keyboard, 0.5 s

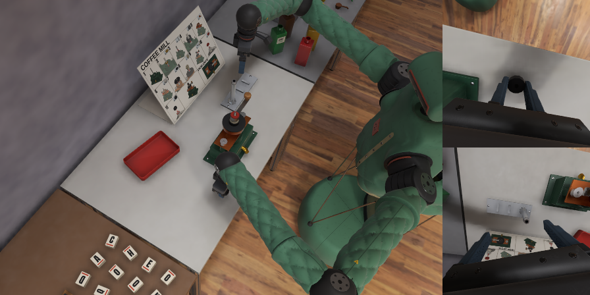R 136 1136 1076, 0 100 0, -15 0 -99, 110. L 71 1343 606, 0 100 0, -51 0 -86, 33. Camera 1384, 4 86 51, 100 -4 0

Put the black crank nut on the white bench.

L> f1 w2 x10
